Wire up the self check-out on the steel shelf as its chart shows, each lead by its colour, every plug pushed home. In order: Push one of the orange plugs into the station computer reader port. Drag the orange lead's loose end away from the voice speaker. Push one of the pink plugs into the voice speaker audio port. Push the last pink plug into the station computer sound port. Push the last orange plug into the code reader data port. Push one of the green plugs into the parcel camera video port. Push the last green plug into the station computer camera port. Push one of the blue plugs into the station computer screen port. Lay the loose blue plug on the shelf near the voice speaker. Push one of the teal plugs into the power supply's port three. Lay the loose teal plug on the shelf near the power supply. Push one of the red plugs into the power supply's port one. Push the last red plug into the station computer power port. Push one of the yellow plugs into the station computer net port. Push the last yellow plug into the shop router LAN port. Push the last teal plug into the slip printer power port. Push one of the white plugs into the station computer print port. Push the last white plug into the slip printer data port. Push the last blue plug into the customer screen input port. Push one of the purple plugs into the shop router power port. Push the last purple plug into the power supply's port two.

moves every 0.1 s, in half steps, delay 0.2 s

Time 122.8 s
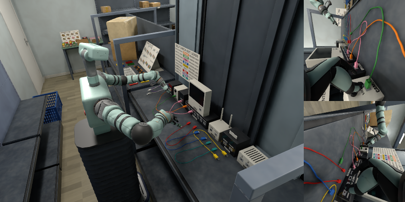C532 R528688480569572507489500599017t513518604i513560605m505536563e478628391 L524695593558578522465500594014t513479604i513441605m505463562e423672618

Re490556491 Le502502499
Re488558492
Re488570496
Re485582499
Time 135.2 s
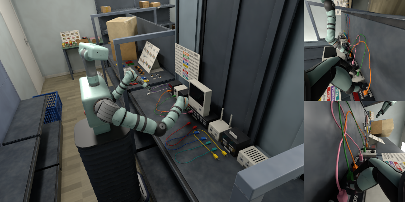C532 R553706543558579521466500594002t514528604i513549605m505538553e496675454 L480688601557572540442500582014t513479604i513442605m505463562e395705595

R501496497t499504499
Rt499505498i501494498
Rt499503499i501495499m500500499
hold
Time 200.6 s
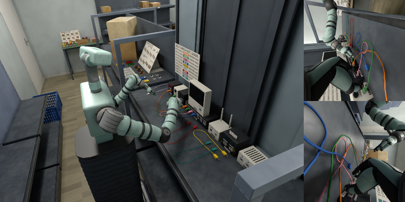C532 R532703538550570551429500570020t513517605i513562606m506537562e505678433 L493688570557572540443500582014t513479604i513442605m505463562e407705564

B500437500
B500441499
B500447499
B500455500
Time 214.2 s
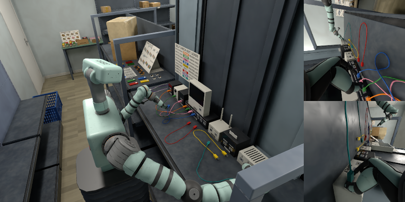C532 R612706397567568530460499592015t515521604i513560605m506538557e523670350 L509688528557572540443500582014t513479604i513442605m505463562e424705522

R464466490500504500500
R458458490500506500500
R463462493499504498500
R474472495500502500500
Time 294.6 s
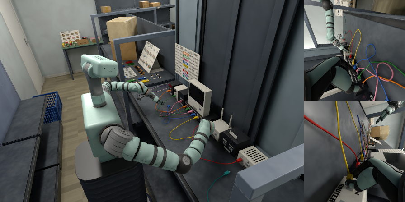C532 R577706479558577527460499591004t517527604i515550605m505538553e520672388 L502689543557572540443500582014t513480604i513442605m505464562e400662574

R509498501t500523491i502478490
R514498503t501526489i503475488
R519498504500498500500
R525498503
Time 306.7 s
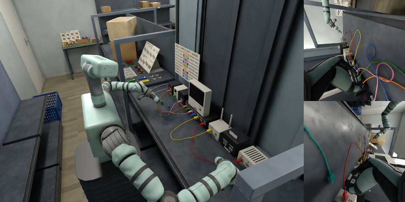C532 R580700403563570534453499588017t512518605i513560605m505536562e500665338 L503689543557572540443500582014t513480604i513442605m505464562e400662574

hold
hold
hold
hold
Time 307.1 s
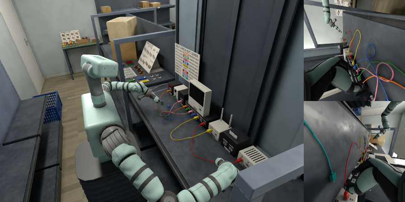C532 R580700403563570533453500588017t512518605i513560605m505536562e500665338 L503689543557572540443500582014t513480604i513442605m505464562e400662574

R499498503
hold
R498496501
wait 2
R500510500
R504524500
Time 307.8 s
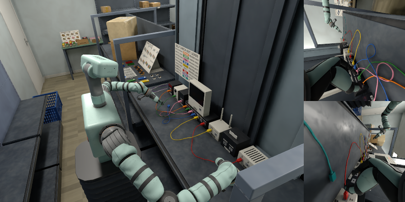C532 R580700403563570533453500588017t512518605i513560605m505536562e500665339 L503689543557572540443500582014t513480604i513442605m505464562e400662574

R509536501
R510546503
R505544502
R501536502
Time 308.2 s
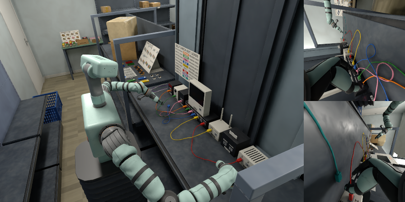C532 R582708403563570534453500588017t512518605i513560605m505536562e501670342 L503689543557572540443500582014t513480604i513442605m505464562e400662574

R499526498
R499516498
hold
hold
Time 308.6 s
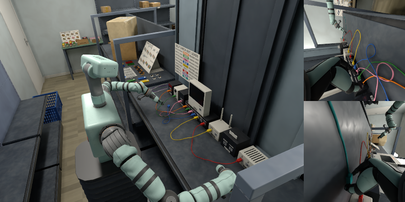C532 R583715403563570534453500588017t512518605i513560605m505536562e501673345 L503689543557572540443500582014t513480604i513442605m505464562e400662574

Rt500504500i500497500
Rt500506500i500495500
hold
Rt500505500i500495500
Rt500505500i500495500
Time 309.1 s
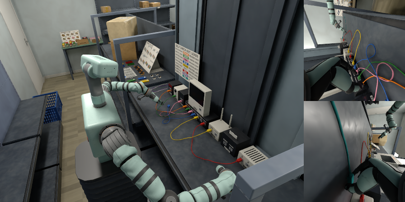C532 R583715403563570533453500588011t512523605i513556605m505536562e501673345 L503689543557572540443500582014t513480604i513442605m505464562e400662574

Rt500505500i500495500
Rt500505500i501495500
Rt501503499i501496499
Rt501509497i502491497m500500498
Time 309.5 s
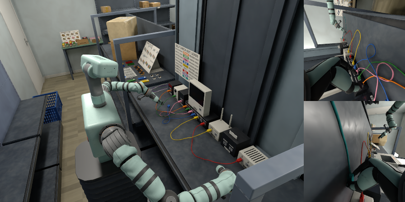C532 R583715403563570533453500588005t512527605i513552606m505536562e501673345 L503689543557572540443500582014t513480604i513442605m505464562e400662574

Rt501515494i502485494m500500497
Rt501516494i502485494
Rt502517494i503484494m500500497
Ri503484494m500500497
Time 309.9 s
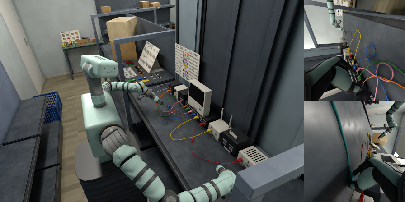C532 R583715403563570533453500588003t513528604i513551605m506536560e501673345 L503689543557572540443500582014t513480604i513442605m505464562e400662574

hold
Rm500500497
hold
hold
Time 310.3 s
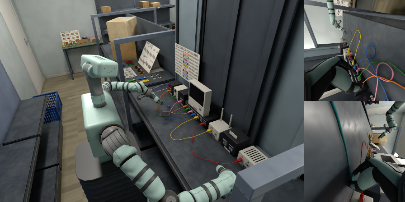C532 R583715403563570533453500588003t513528604i514551605m506536557e501673345 L503689543557572540443500582014t513480604i513442605m505464562e400662574

Rm500500498
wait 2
R498490501m500501499
R497482503
R494466513499502498500
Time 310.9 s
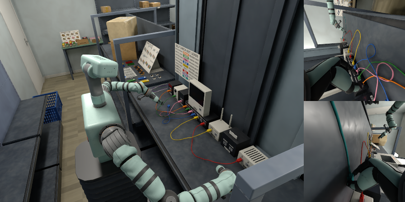C532 R583714403563570533453500588003t513528604i514551605m506537554e501673345 L503689543557572540443500582014t513480604i513442605m505464562e400662574

R495450526499504498500
R494444541500506500500e512470493
R495446555500506500500
R497456570500506500500
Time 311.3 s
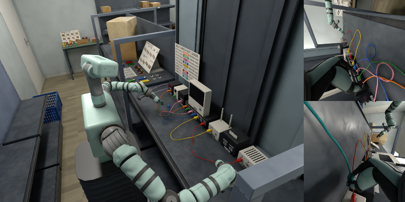C532 R582705409564570531456501590004t513528604i514551605m506537553e502668343 L503689543557572540443499582014t513480604i513442605m505464562e400662574

R498466578500508500500
R503478576500508500500
R510490565502508499500
R513498546502506499500
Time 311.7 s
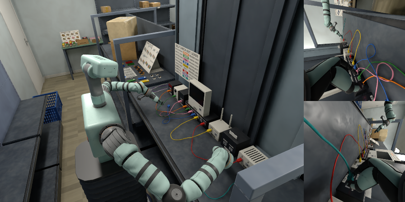C532 R582699425566570527461501592004t513528604i514551605m506537553e508666348 L503689543557572540443499582014t513480604i513442605m505464562e400662574

R511500528500504500500t504516494m500501499
R504500511
hold
hold
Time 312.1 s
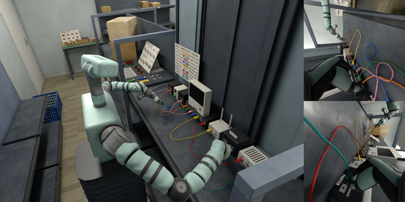C532 R585699432566570525464501593004t514528604i514551605m506538553e512667353 L503689543557572540443500582014t513480604i513442605m505464562e400662574

R497496499
hold
hold
hold
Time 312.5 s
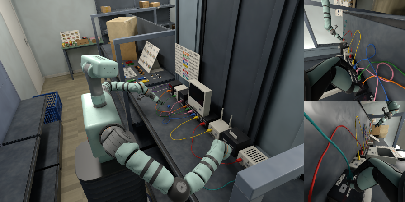C532 R585699432567570525464501593004t515528604i514551605m506538552e512667353 L503689543557572540443500582014t513480604i513442605m505464562e400662574

R507510502502500499500
R515522505502498499500t501516495
R520528507502498499500
R523528509502498499500
R519520510
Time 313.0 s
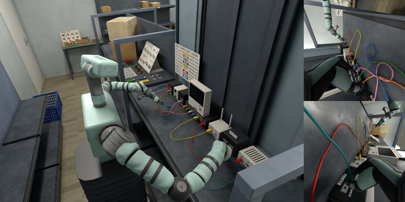C532 R588703433566570526464500593004t515528604i514551605m506538552e512670357 L503689543557572540443500582014t513480604i513442605m505464562e400662574

R514506508
R505498502
hold
hold
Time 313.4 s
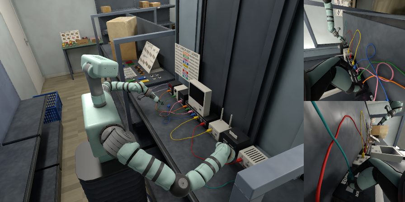C532 R592707435566570527463499593004t514528605i514551605m506538552e514671362 L503689543557572540443500582014t513480604i513442605m505464562e400662574

R499498498
hold
R503496501
R504496500
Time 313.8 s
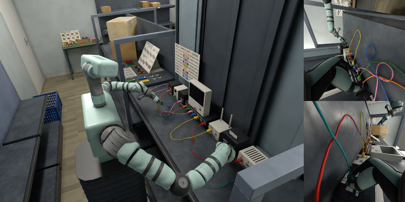C532 R592707435566570527463499593004t514528605i514551605m506538552e514671362 L503689543557572540443500582014t513480604i513442605m505464562e400662574

R507496502
R510496505
R508496505
R508496503
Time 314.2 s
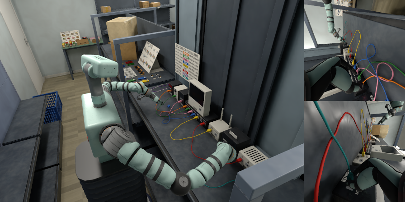C532 R594707436566570527463499593004t514528605i514551605m506538552e515671364 L503689543557572540443500582014t513480604i513442605m505464562e400662574

R507498502t499516494
hold
hold
R510498503t499519493i503481492
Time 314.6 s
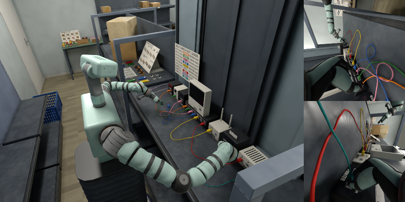C532 R595706436566570527463499593004t516528604i514551605m506538552e516671366 L502689543557572540443500582014t513480604i513442605m505464562e400662574

R516498502500498500500t500524489i504475488
R519498504t500525489
R520498507502498499500i498474487
R519498506i502474487
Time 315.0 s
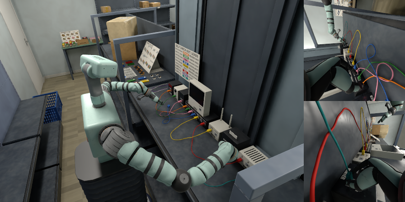C532 R596706436566570528462499592003t516529604i518551606m506538552e517671368 L502688543557572540443500582014t513480604i513442605m505464562e400662574

R514498503499500498500t500525489
hold
hold
R510500503t499513495i502486495
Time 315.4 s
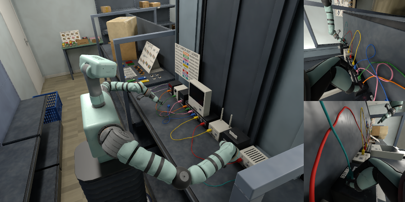C532 R597706436566570528461500592003t517529604i514551605m506538552e517670369 L502688543557571540443500582014t513480604i513442605m505464562e400662574

R507500502t499500500i500499500
R506500500t500499500i500501500
Rt500499500i500502500
Rt500498500i500501500
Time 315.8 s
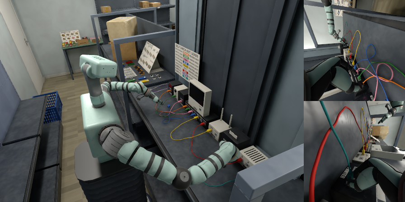C532 R597706437566570528461499592005t517528604i514552606m506538552e517671369 L502688543557572540443500582014t513480604i513442605m505464562e400662574

Rt500498500i500503500
Rt498494500i499506500m500499504
R501498497t497494500i498507500m500499505
R497494497i498508500
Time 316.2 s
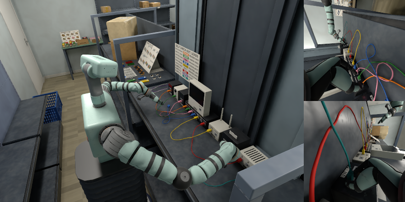C532 R597706437566570529461499592008t517525604i514554605m506538553e517671369 L502689543557572540443500582014t513480604i513442605m505464562e400662574

R490490497t496496500m500500505
R480484493t496498500i499504500m500500505
R470476490t498499500i500499500
R463464486500502500500t500501500i501497500m500499503
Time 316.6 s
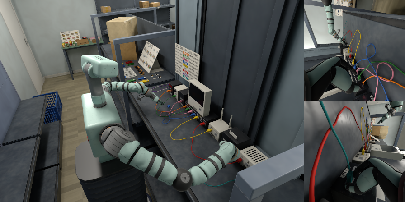C532 R595704436566569528461500592017t512520604i512562605m506537560e516670365 L503689543557572540443500582014t513480604i513442605m505464562e400662574

R458458486500504500500m500500501e488474451
R463462488500504500500e491474459
R473472491500504500500i500499500
R486484497
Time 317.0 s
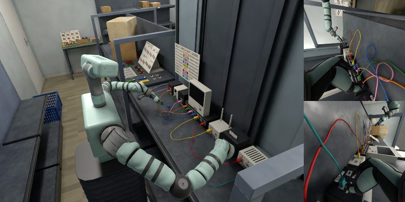C532 R588697433567569526464500593014t513521604i513559605m506537562e513666355 L502688543557572540443500582014t513480604i513442605m505464562e400661574

hold
hold
hold
B500502500
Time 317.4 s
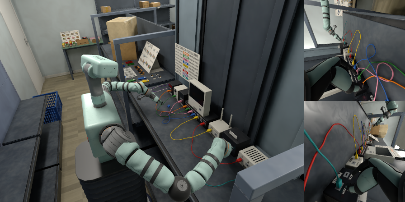C532 R586696433567569525465500594014t513521604i513559605m506537562e512665353 L503689543557572540443500582014t513480604i513442605m505464562e400662574

B500510500
B500524500
B500537500
B500543500
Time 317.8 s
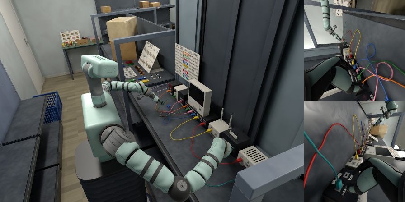C532 R585696435567569526465499594014t513521604i513559605m506537562e511665358 L502688545557571541443499582014t513480604i513442605m505464562e398661578

B500540500
B500528500
B500512500
hold
